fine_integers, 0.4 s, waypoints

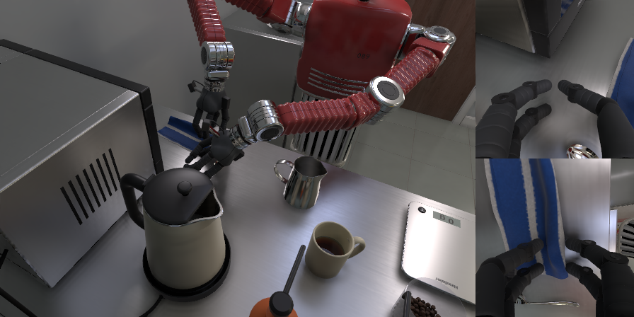R 555 -273 19, 17 -2 -99, -98 13 -17, 27, tips 19 -21 146, 18 22 146, -18 22 146, -18 -23 146. L 705 -234 28, 31 -66 -68, -92 -40 -3, 7, tips 18 11 146, 18 -12 146, -18 -12 147, -18 73 148. Camera 1174 105 609, -66 -30 -69, -45 89 4
55505,-27274,1893,-19870,22787,-1896,2695,1851,-2123,14640,1842,2172,14639,-1842,2237,14615,-1842,-2300,14621,70474,-23393,2785,21282,-14123,9510,675,1842,1112,14644,1842,-1162,14648,-1842,-1163,14650,-1842,7311,14785

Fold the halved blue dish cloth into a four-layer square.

55774,-27361,1893,-19868,22787,-1890,1448,1851,-1469,14637,1842,1512,14639,-1842,1595,14614,-1842,-1657,14620,70567,-23422,2490,21341,-14253,9630,654,1842,1106,14645,1842,-1218,14642,-1842,-1182,14633,-1842,7847,14333
